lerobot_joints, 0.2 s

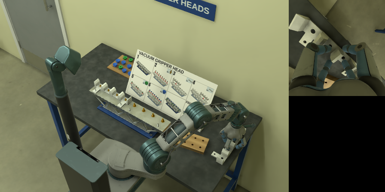R joints 68 -44 50 72 0 57 157, 567 -349 36, 0 0 -100, -100 1 0, 52, tips 0 -36 158, 36 0 158, 0 36 158, -36 0 158. Torso joints 588. Base. Camera -600 -693 1579, 54 44 -71, 61 -80 -3
{"j1.pos": 67.6, "j2.pos": -43.7, "j3.pos": 50.1, "j4.pos": 72.4, "j5.pos": -0.1, "j6.pos": 57.5, "j7.pos": 156.7, "grip.pos": 33, "thumb_x.pos": 0.0, "thumb_y.pos": -35.6, "thumb_z.pos": 157.8, "index_x.pos": 36.2, "index_y.pos": 0.0, "index_z.pos": 157.7, "middle_x.pos": 0.0, "middle_y.pos": 35.8, "middle_z.pos": 157.9, "ring_x.pos": -35.6, "ring_y.pos": 0.0, "ring_z.pos": 157.7, "t1.pos": 588.4, "forward.pos": 0.0, "left.pos": 0.0, "turn_left.pos": 0.0}

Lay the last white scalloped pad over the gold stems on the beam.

{"j1.pos": 67.4, "j2.pos": -43.5, "j3.pos": 50.3, "j4.pos": 72.1, "j5.pos": -0.1, "j6.pos": 57.6, "j7.pos": 156.6, "grip.pos": 33, "thumb_x.pos": 0.0, "thumb_y.pos": -36.2, "thumb_z.pos": 158.1, "index_x.pos": 36.2, "index_y.pos": 0.0, "index_z.pos": 158.0, "middle_x.pos": 0.0, "middle_y.pos": 35.9, "middle_z.pos": 157.9, "ring_x.pos": -35.7, "ring_y.pos": 0.0, "ring_z.pos": 157.6, "t1.pos": 588.4, "forward.pos": 0.1, "left.pos": 0.0, "turn_left.pos": 0.0}
